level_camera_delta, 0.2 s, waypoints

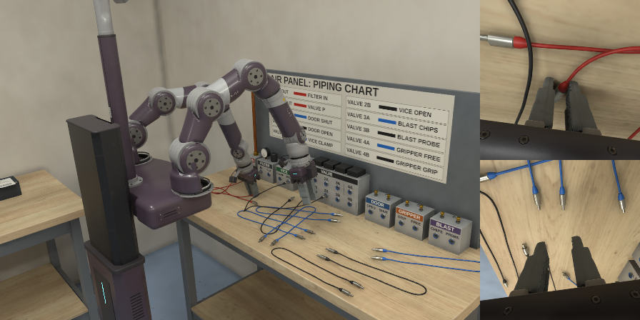R 199 658 1408, 20 97 -15, 62 -1 78, 32. L 11 786 1770, 21 96 18, -64 0 77, 19. Base. Camera 802, -2 34 94, 100 6 0

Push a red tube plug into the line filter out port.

R500500500 L501501501500501500481 B500500500
